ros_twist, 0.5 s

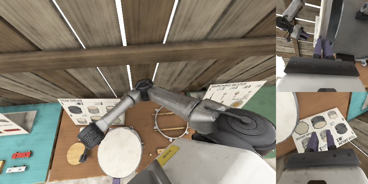R 353 174 305, 31 30 -90, 52 74 42, 26. L 71 218 195, 75 -66 3, 2 -2 -100, 8. Base. Head -37 68. Camera 205 -34 863, 30 -23 -93, -61 -79 0

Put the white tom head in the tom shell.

right_twist: {linear: {x: 0.000, y: 0.000, z: 0.000}, angular: {x: 0.00, y: 0.00, z: 0.00}}
right_gripper: {position: 0.026}
left_twist: {linear: {x: 0.007, y: 0.003, z: -0.016}, angular: {x: 0.11, y: 0.14, z: 0.00}}
left_gripper: {position: 0.000}
cmd_vel: {linear: {x: 0.000, y: 0.000}, angular: {z: 0.000}}
head: {pan: 0.00, tilt: 0.00}
